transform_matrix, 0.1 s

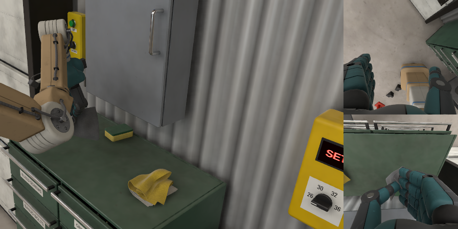R 584 -429 168, 22 -14 -96, 71 71 6, 0, tips 0 -16 178, 43 6 182, 14 6 182, -14 6 182, -43 6 182. L 655 243 -13, 0 0 -100, 0 -100 0, 156, tips 0 97 180, 43 -93 183, 14 -93 183, -14 -93 183, -43 -93 183. Camera -475 -667 634, 91 -8 -40, -4 -99 9
right matrix: -0.672 0.706 0.222 0.584 0.694 0.705 -0.143 -0.429 -0.257 0.058 -0.965 0.168; gripper: 0.000; thumb: 0.000 -0.016 0.178; index: 0.043 0.006 0.182; middle: 0.014 0.006 0.182; ring: -0.014 0.006 0.182; little: -0.043 0.006 0.182
left matrix: 1.000 0.002 -0.003 0.655 0.002 -1.000 0.001 0.243 -0.003 -0.001 -1.000 -0.013; gripper: 0.156; thumb: 0.000 0.097 0.180; index: 0.043 -0.093 0.183; middle: 0.014 -0.093 0.183; ring: -0.014 -0.093 0.183; little: -0.043 -0.093 0.183

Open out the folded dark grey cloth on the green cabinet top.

right matrix: -0.672 0.705 0.228 0.603 0.694 0.707 -0.138 -0.413 -0.259 0.065 -0.964 0.177; thumb: 0.000 -0.006 0.174; index: 0.043 0.001 0.180; middle: 0.014 0.001 0.180; ring: -0.014 0.001 0.180; little: -0.043 0.001 0.180
left matrix: 1.000 0.001 -0.001 0.654 0.001 -1.000 0.003 0.240 -0.001 -0.003 -1.000 -0.012
